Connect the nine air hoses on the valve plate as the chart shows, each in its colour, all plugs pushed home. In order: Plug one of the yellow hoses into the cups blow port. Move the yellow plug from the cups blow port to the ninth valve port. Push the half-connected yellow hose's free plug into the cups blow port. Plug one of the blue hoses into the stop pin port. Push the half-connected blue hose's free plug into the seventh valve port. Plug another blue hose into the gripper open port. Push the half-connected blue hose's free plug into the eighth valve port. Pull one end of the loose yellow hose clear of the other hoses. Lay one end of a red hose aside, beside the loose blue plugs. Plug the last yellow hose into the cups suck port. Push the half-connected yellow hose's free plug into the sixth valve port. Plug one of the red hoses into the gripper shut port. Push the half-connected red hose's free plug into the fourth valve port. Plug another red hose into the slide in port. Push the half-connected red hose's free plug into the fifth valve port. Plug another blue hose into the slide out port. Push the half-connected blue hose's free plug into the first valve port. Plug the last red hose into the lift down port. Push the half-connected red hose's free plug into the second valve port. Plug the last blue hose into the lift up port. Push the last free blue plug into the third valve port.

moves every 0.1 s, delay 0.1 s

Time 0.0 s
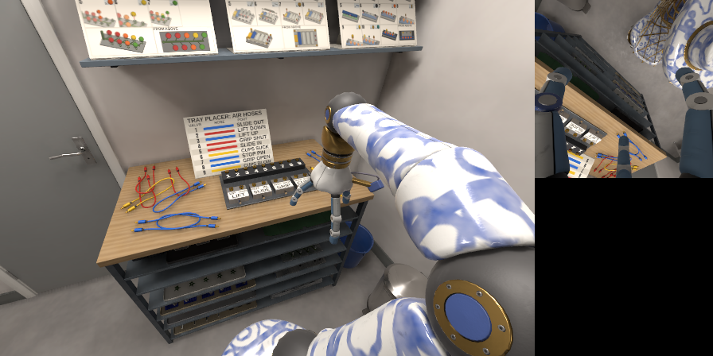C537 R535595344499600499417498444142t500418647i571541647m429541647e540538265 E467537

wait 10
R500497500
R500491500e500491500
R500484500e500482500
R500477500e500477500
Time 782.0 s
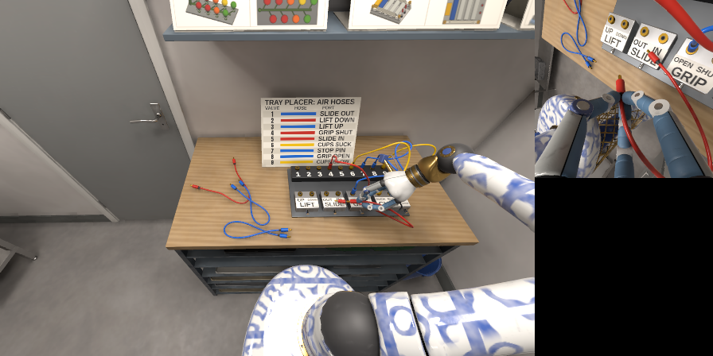C550 R579638349447584507584554491006t500485649i509501647m494506647e608567264 E500550

R500462506500504496500e485479499
R500462506500503496500e486481501
R498461507499502497500e486483503
R497460507499501498500e486484505
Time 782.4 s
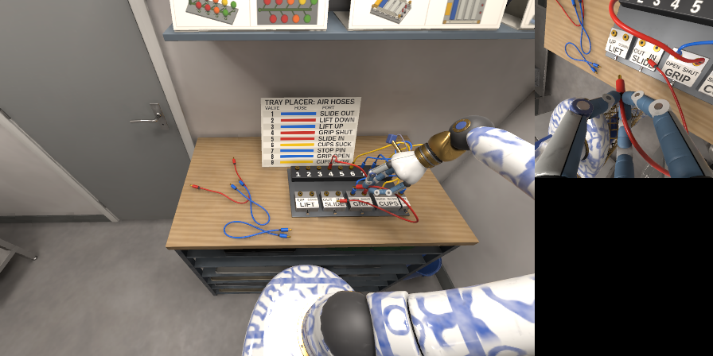C550 R579621352453588509586548486006t500485649i509501647m494506647e602559264 E500550

R497460508499501498500e487486507
R498460509500501498500
R498462509500500498500
R498463508499500498500
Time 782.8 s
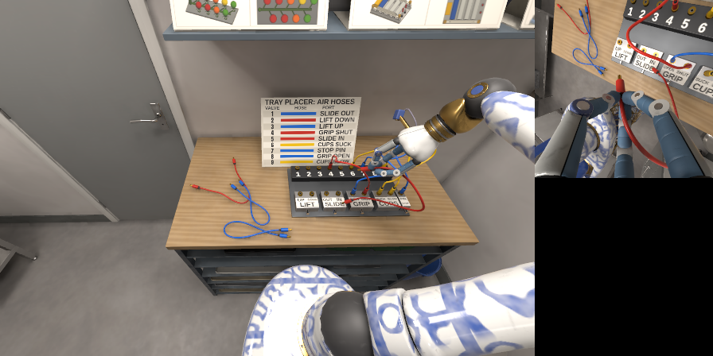C550 R578604356456589510588545485006t500485649i509501647m494506647e596553268 E500550

R497462507499500498500e490492512
R496461506500499498500
R496460504500498499500
R495460503499498499500
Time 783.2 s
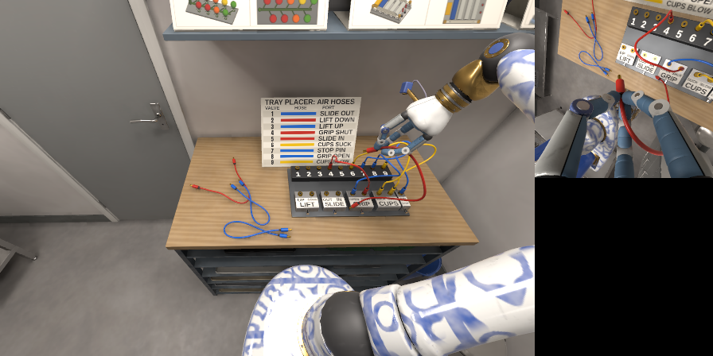C550 R577588358458590509589543486006t500485649i509501647m494506647e591549273 E500550

R496467502
R498476502500499499500
R500488501
R500496501
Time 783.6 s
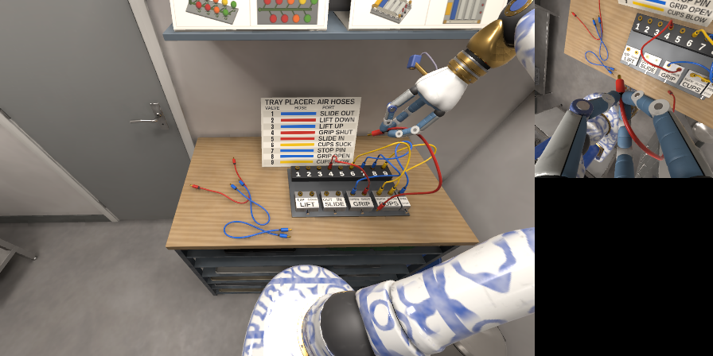C550 R576577359459591508590542487006t500485649i509501647m494506647e588547277 E500550

hold
hold
hold
hold
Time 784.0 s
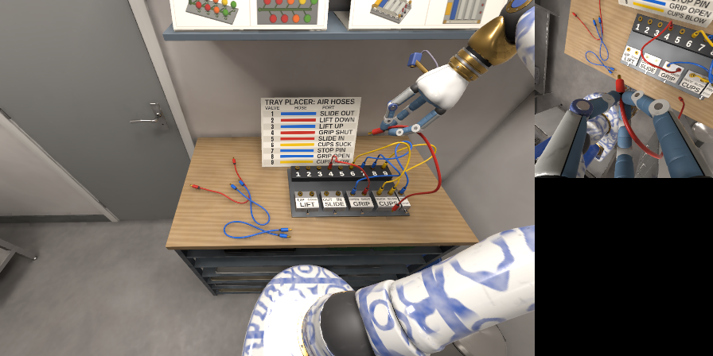C550 R576577359459591508590542487006t500485649i509501647m494506647e588547277 E500550

hold
hold
hold
hold
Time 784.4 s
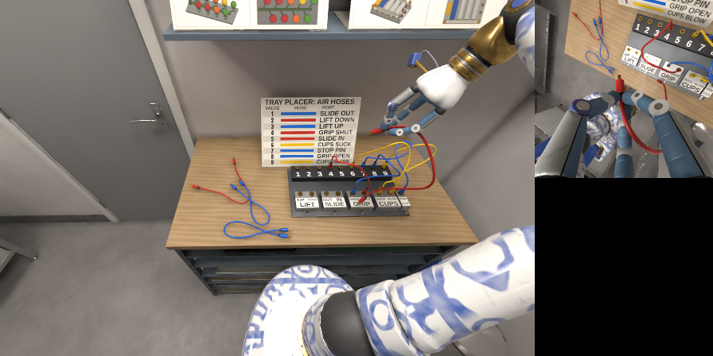C550 R576577359459591508590542487006t500485649i509501647m494506647e588547277 E500550

hold
hold
hold
hold
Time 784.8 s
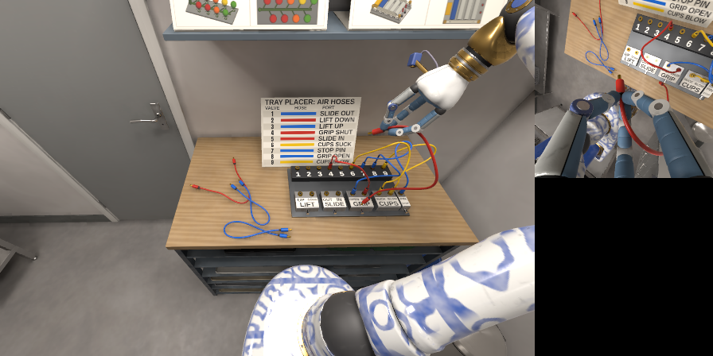C550 R576577359459591508590542487006t500485649i509501647m494506647e588547277 E500550

hold
hold
hold
hold
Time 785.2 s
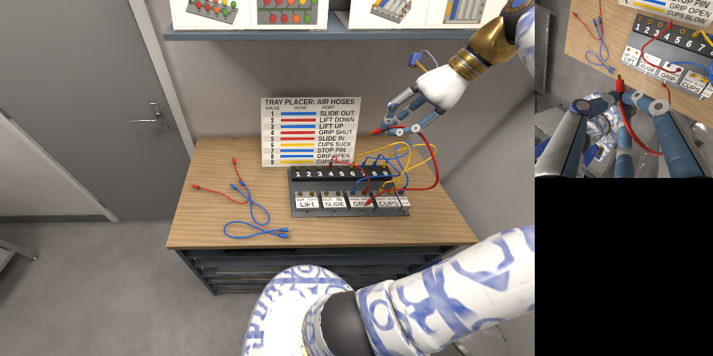C550 R576577359459591508590542487006t500485649i509501647m494506647e588547277 E500550

hold
hold
hold
hold
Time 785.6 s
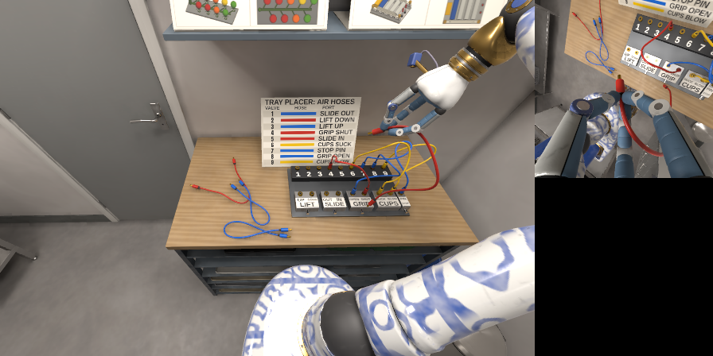C550 R576577359459591508590542487006t500485649i509501647m494506647e588547277 E500550

hold
hold
hold
hold
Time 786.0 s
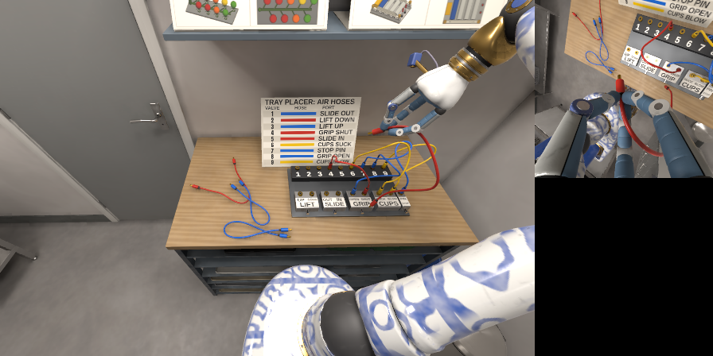C550 R576577359459591508590542487006t500485649i509501647m494506647e588547277 E500550

hold
hold
hold
hold
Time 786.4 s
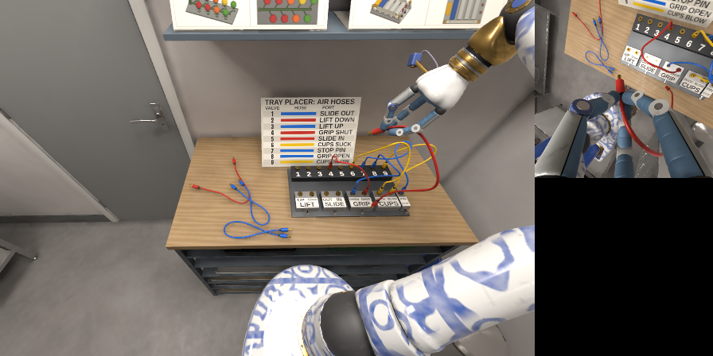C550 R576577359459591508590542487006t500485649i509501647m494506647e588547277 E500550

hold
hold
hold
hold
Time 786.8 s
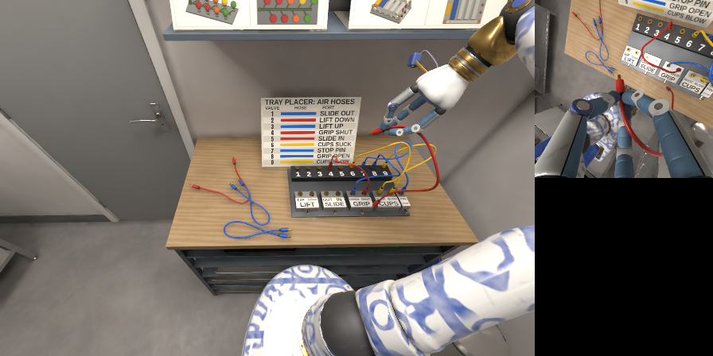C550 R576577359459591508590542487006t500485649i509501647m494506647e588547277 E500550

hold
hold
hold
hold
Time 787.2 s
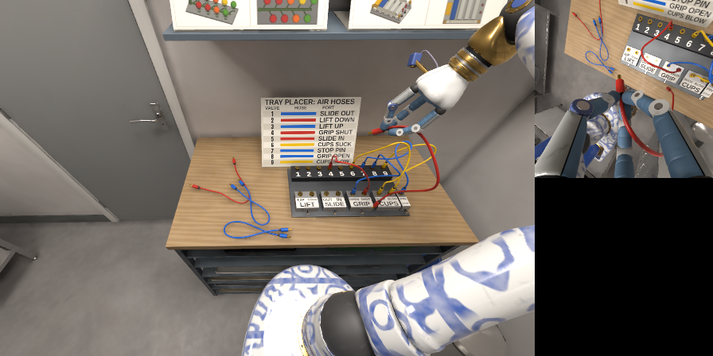C550 R576577359459591508590542487006t500485649i509501647m494506647e588547277 E500550

hold
hold
hold
hold
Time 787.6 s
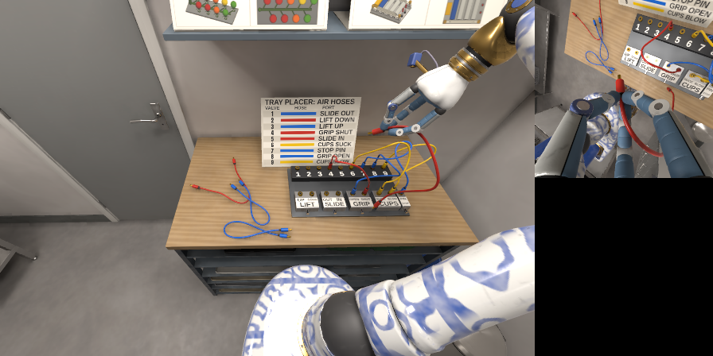C550 R576577359459591508590542487006t500485649i509501647m494506647e588547277 E500550

hold
R489504494500498500500e500499492
R477507487499497499500e497495484
R473508484499496499500
R473508485500496499500
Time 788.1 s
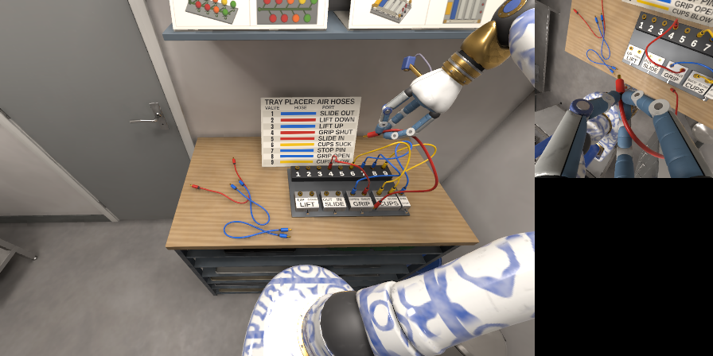C550 R569579355459591506591541490006t500485649i509501647m494506647e586545272 E500550

R476511486500496500500
R477513485500496500500
R479516486500496499500
R480520488500496498500e499499489
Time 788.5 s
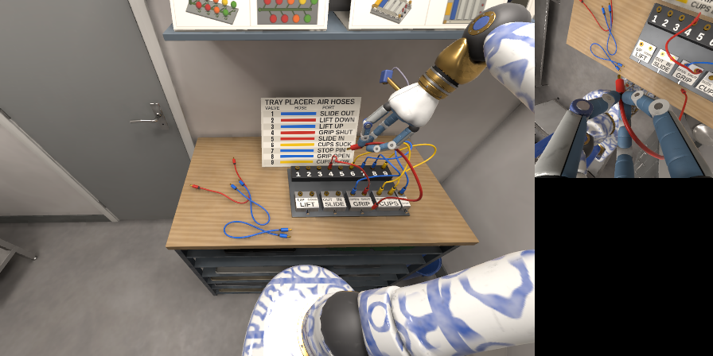C550 R559584349460592504591540495006t500485649i509501647m494506647e583543265 E500550

R484524493499497497500
R490527498500497496500
R493528501500497495500
R495528502500496494500
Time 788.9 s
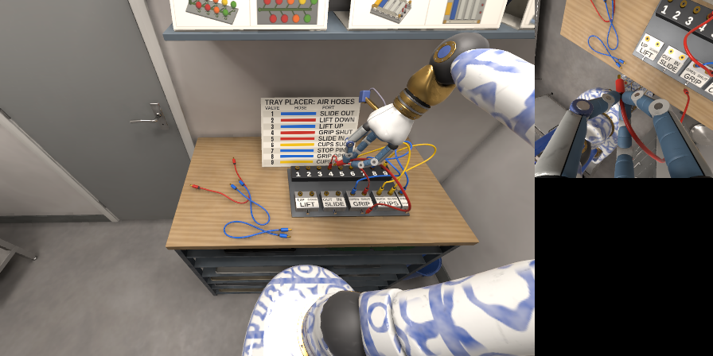C550 R553595347465594502594535500006t500485649i509501647m494506647e583542264 E500550

R495529504501495492500
R493530506501495490500e494496510
R493529507501495489500
R494529508501494489500
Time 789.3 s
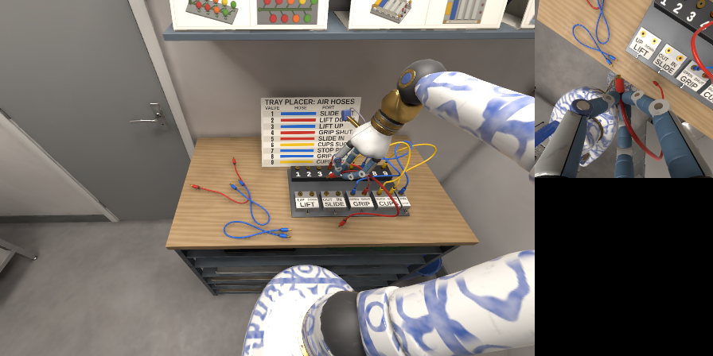C550 R551608349476597500597524506006t500485649i509501647m494506647e580541269 E500550

R495529509501494489500
R496529510502495489500
R496528512502496489500e489498519
R495528513502496489500
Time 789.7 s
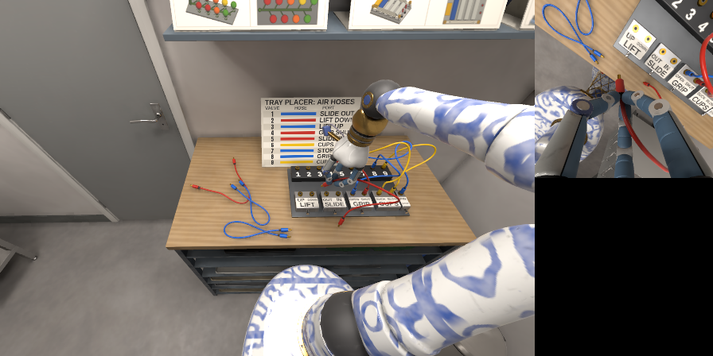C550 R549621353492600499599508514006t500485649i509500647m493506647e575539277 E500550

R495527514502497490500
R496526514502497490500
R498521512502498492500
R499516509502498494500
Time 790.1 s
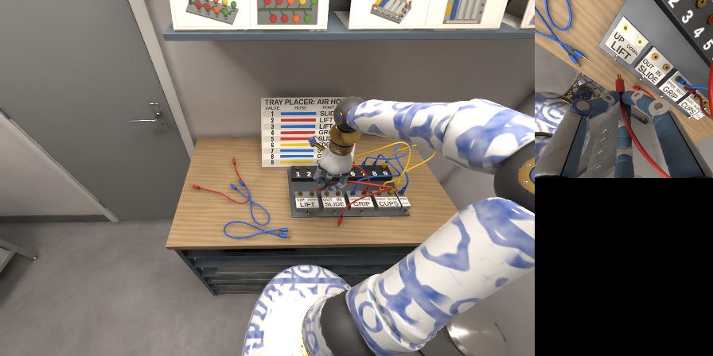C550 R548632359506600501598494519006t500485649i509500647m493506647e571540287 E500550

R499509504
hold
hold
hold
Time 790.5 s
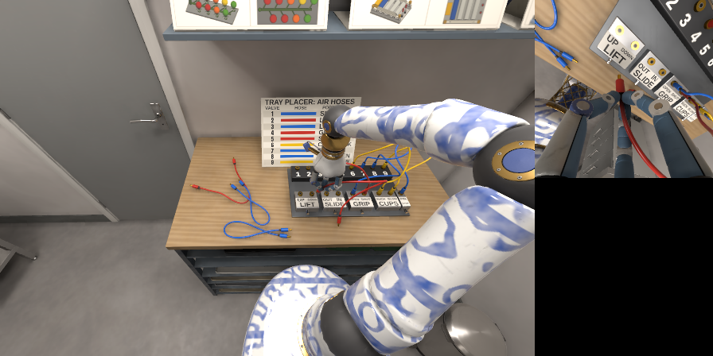C550 R547635360510599502597490520006t500485649i509500647m493506647e570540289 E500550

hold
hold
R507510510493503494500e503514529
R513520520485505487500e502529557
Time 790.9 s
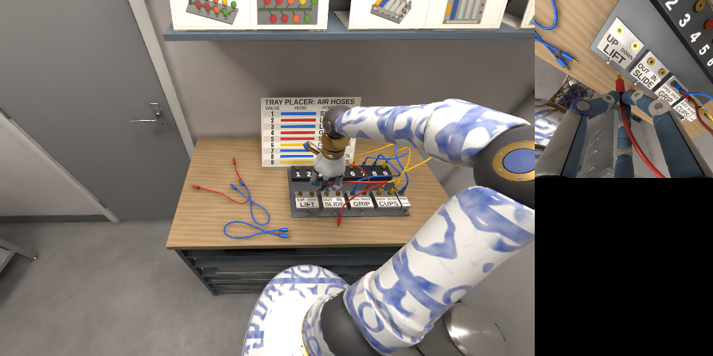C550 R548635361511599501597489520006t500485649i509500647m493505647e571542293 E500550

R518527527482506484500e497539567
R523525525483506485500
R533519525488505488500
R540514526494504492500
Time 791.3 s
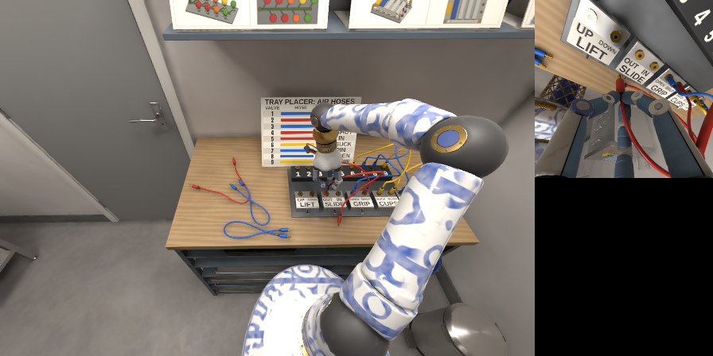C550 R557646370529593475595475516006t500485649i509500647m493505647e570558317 E500550

R536508521498503496500
R527503514e508514508
R515500507e506507503
R506500502
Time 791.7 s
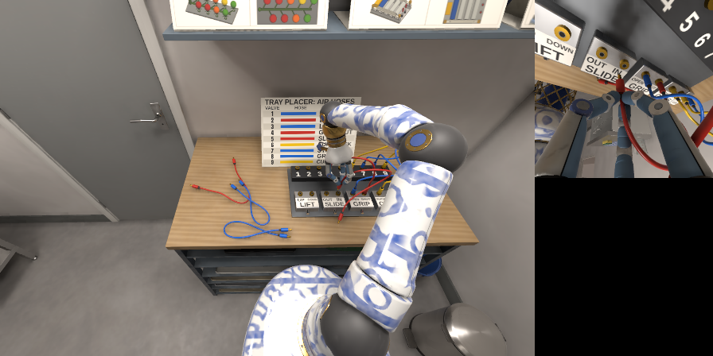C550 R570649378532590471595471514006t500485649i509500647m493505647e573565321 E500550

hold
hold
hold
hold
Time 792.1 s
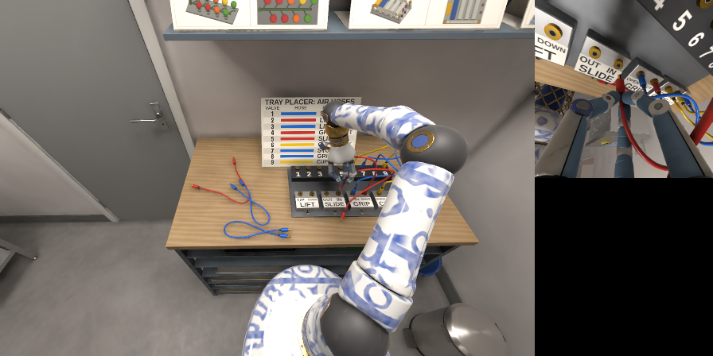C550 R571649378532590471595471514006t500485649i509500647m493505647e573564321 E500550

R499509502
R499516503
R499513502
hold
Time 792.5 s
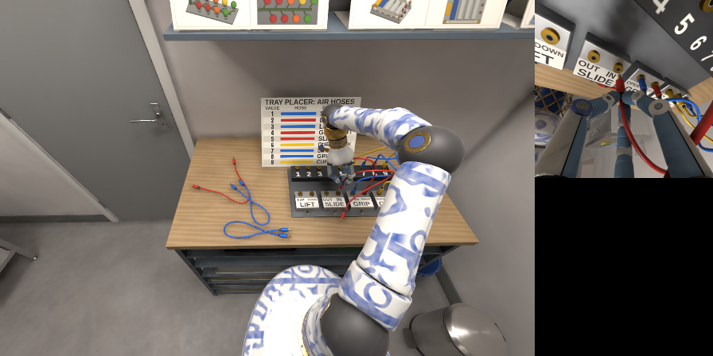C550 R571653379532590471595470514006t500485649i509500647m493505647e572566323 E500550

hold
hold
hold
hold
R500502499
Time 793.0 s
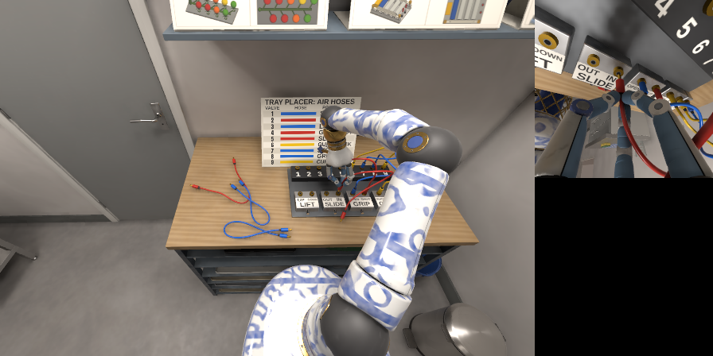C550 R571653379532590472595471514006t500485649i509500647m493505647e573566323 E500550

R500504498
R501505497
R502505497
R502504498
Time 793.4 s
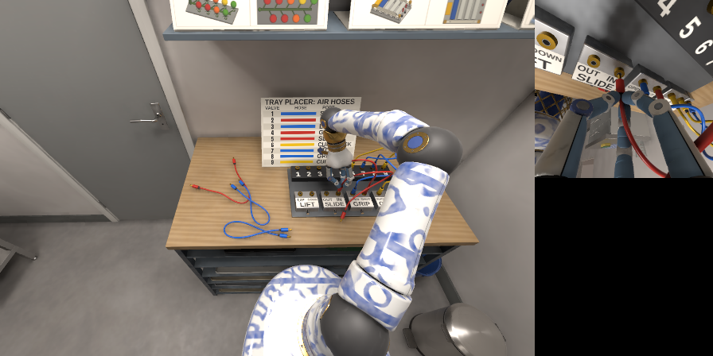C550 R571655378532590472595470514006t500485649i509500647m493505647e573567323 E500550

R502504498
R502504498
R502503498
R500500500t500508495i496506498
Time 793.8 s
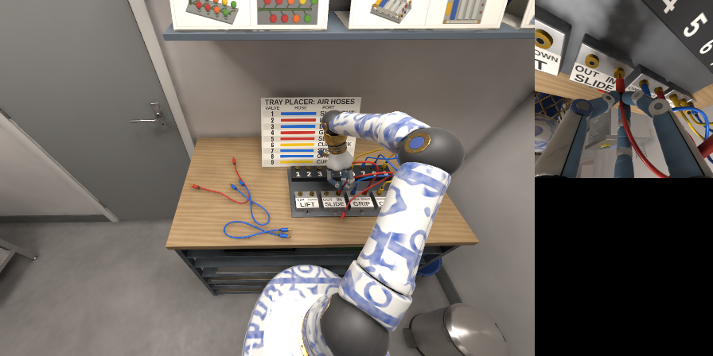C550 R572656377532590472595470514006t500485649i509501647m492505647e574567323 E500550

R500499500t500511494i497507499
Rt500513493i497507499
Rt500514492i496505498
Rt500514493i497500499
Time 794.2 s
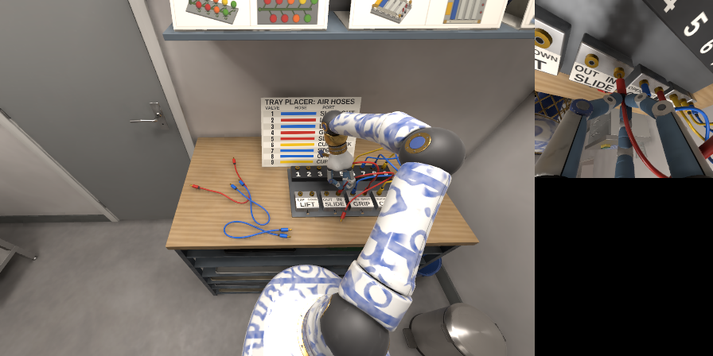C550 R572656377532590472595471514005t500490646i507508647m492509648e573566322 E500550

Ri498496500
Rt500509496i500491500
Rt500506498
Rt500503500i499490499
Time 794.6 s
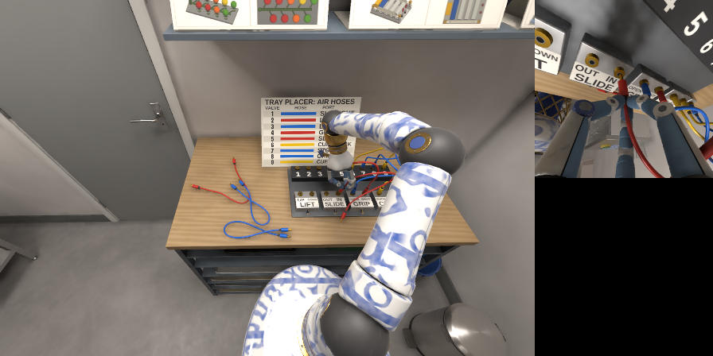C550 R572656377532590472595471514005t500493645i507509647m491510649e574566322 E500550

Rt500500501i498490498
Rt500498502i497489497
R500500499499501500500t500496501i495489495
R499499499
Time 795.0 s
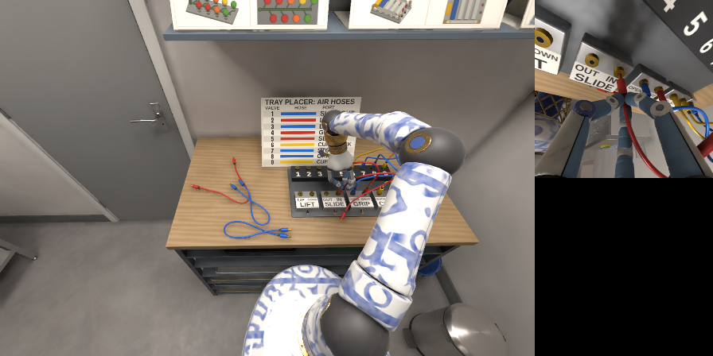C550 R572656377532590472595471514005t500491647i509504648m490508649e573566322 E500550

R498500499
R499502500t500501499i497504499
R500504500t500503498i497507499
R500505500t500505498i497507499
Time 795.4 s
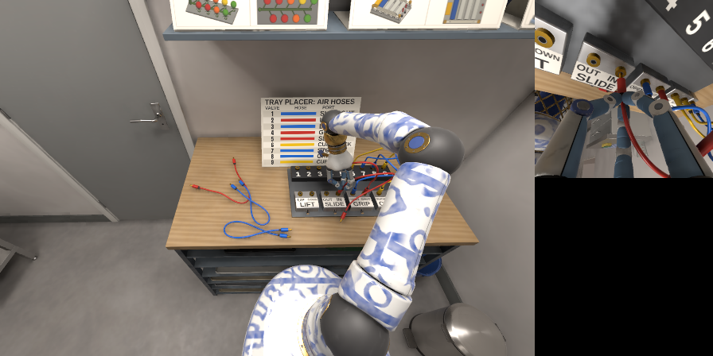C550 R571656377532590471595471513006t500489647i509502647m490507649e573567323 E500550

R500499500t500505498i496507498
R500497500i495504498
Rt500503500i496499499
Rt500502500i499496500
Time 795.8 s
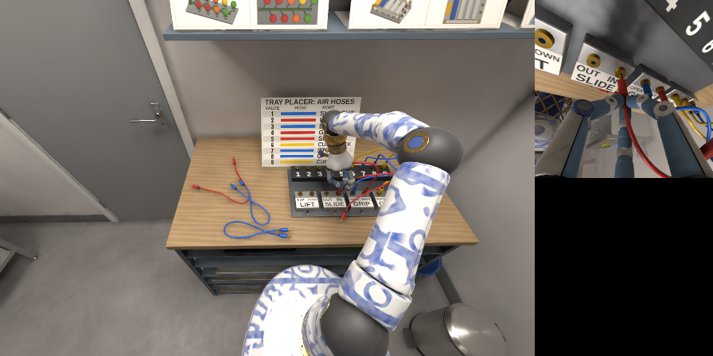C550 R571656377532590471595471513006t500491646i506510646m490508649e573566323 E500550

Rt500501501i501495501
Rt500499500i501495500
Rt500498500
Rt500498499
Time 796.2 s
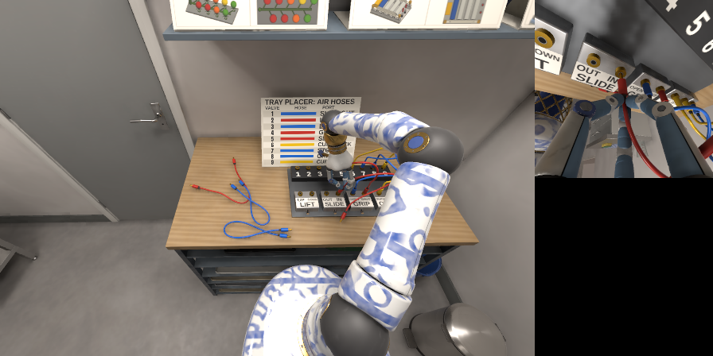C550 R571656377532590471595471513005t500491647i507507647m490507649e573566323 E500550

Rt500498499i500495499
R499500501i499494499
R497501502t500501499i499493498
R495504503t500503500i499493498
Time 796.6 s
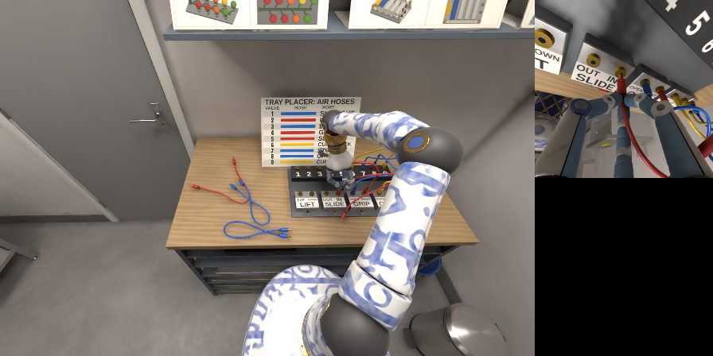C550 R571656377532590471595471513005t500488646i507504647m490505649e573567323 E500550

R496507503t500505500i499493498
R498511502t500505500
R499514501t500505500
R499513500t500504500i497493497m503497498
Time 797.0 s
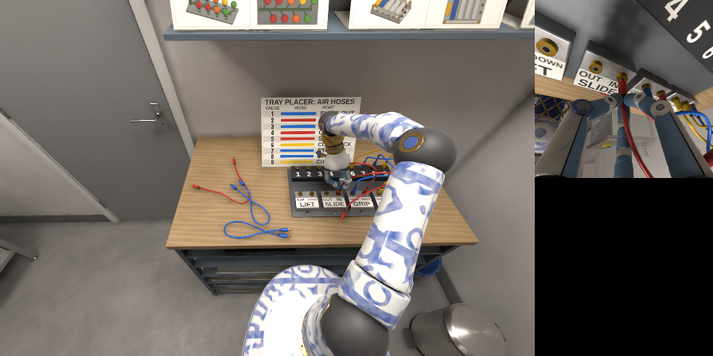C550 R569659378532590471595470513004t500491646i509504647m490507649e572569325 E500550

R500511499i495493496m505494496
R501508499
hold
Rt500495500i496494497
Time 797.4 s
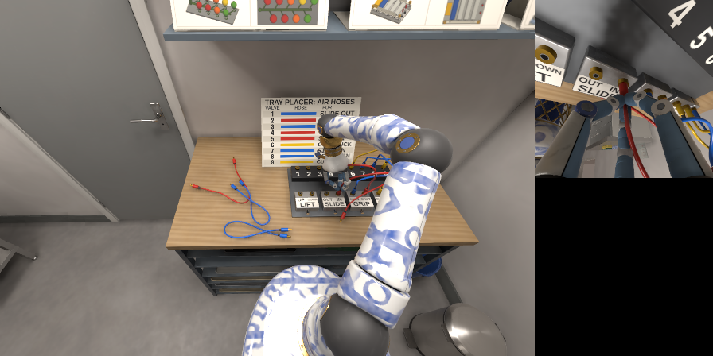C550 R569660379532590471595470513004t500493647i509504647m490508648e572569326 E500550

Rt500495499m505491496
Rt500498501i499501500m502496499
R500504499t500493501i505505501m498500499
R499500500500499500500t500487501i511510501m492505498
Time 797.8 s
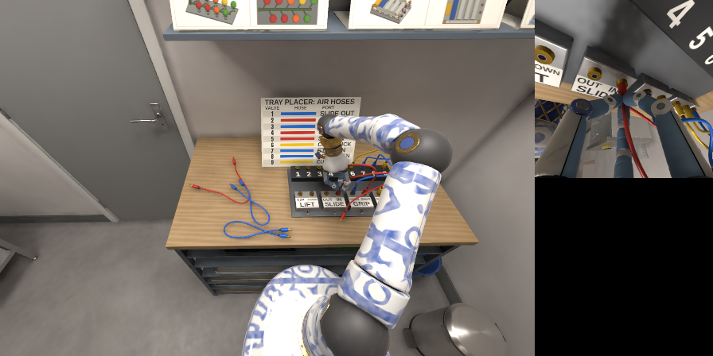C550 R569660379532590471595470513005t500490646i508503646m489506648e572569326 E500550

R500499500t500484500i513510500m491504497
R500497500t500492500m492504498
Rt500499500i503502500m497502500
Rt500503500i499499500m500500501
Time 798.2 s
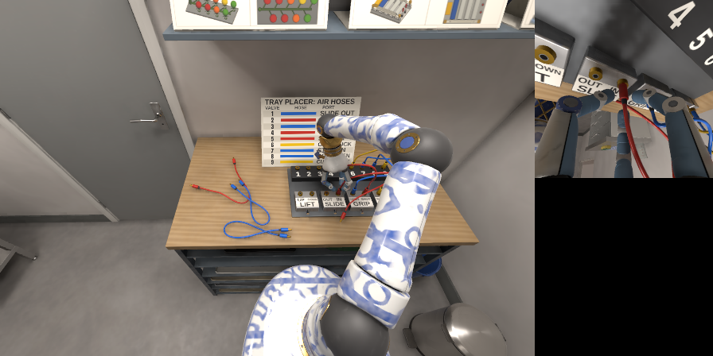C550 R569660379533590472594470514030t500476647i520513646m481511645e571569325 E500550

hold
hold
R500487499
R499473499500501500500e500489492
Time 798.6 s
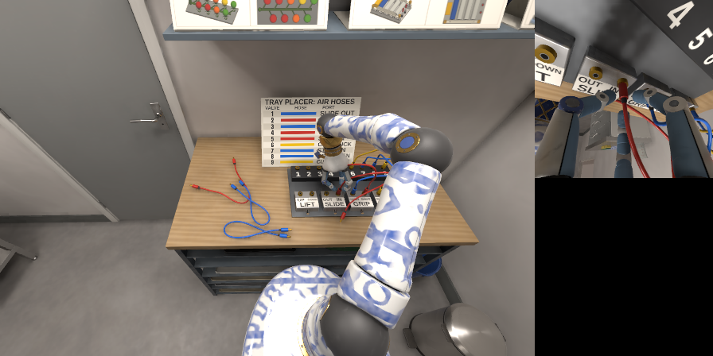C550 R569659379533590471594470514027t500479647i518511646m481511646e571568325 E500550

R499467499
R500469501
R500474501i500499501
R500481500
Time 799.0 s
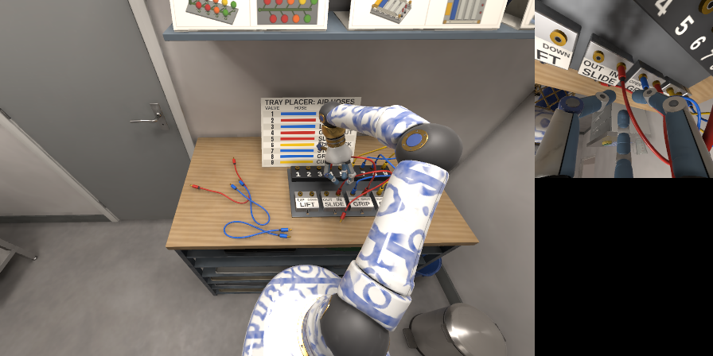C550 R569646379533590471595470513026t500479647i518511646m481510646e570563321 E500550

R501490500
hold
R500500500
hold
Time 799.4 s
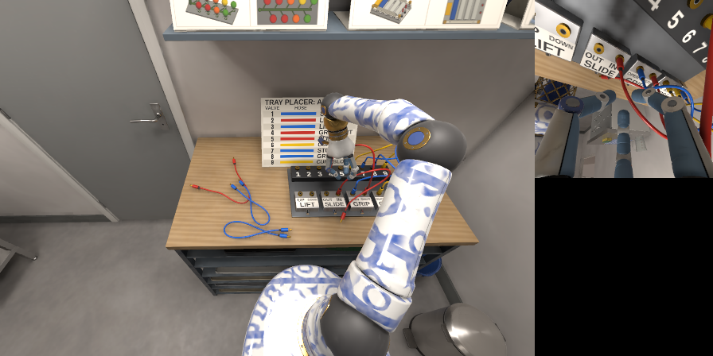C550 R569643379533590471595470513026t500479647i518510647m481510646e570562321 E500550

hold
R485495497501500501500t500498500i502502499m499501500
R471490493502499502500e494490494
R466489488506497504500i501501500e497482484
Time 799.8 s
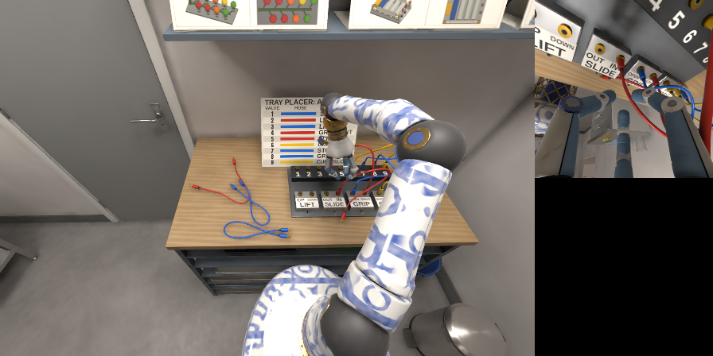C550 R565642378532591472595471513027t500478647i519511647m481511646e568560319 E500550

R470492484510496507500
R475496481513494510500
R479500479514493511500
R483505474513493512500
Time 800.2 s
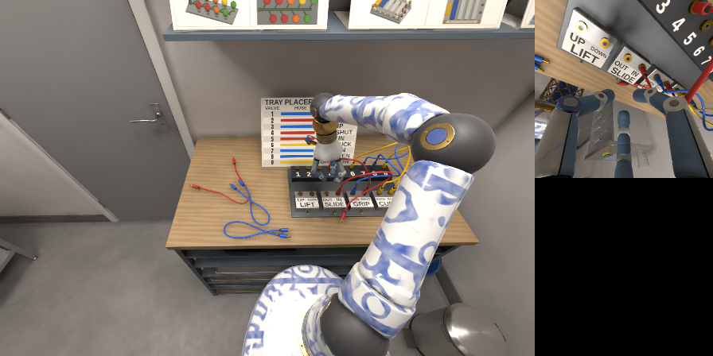C550 R552639372524596489596478516030t500477647i520511647m480511646e569548306 E500550

R487509469510492513500e510481457
R494513467505493512500e514489464
R500515468501494511500e515495472
R502513473499495509500e513498479
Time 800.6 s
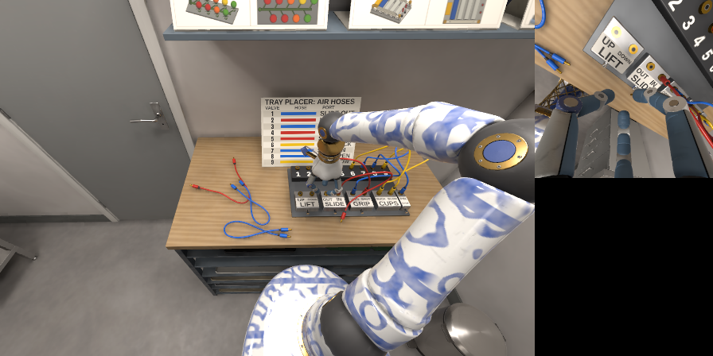C550 R547643359509600502597491525030t500477647i520511647m480511646e573542291 E500550

R501509479499497506500e510499485
R500505489499499503500
R500502496
hold
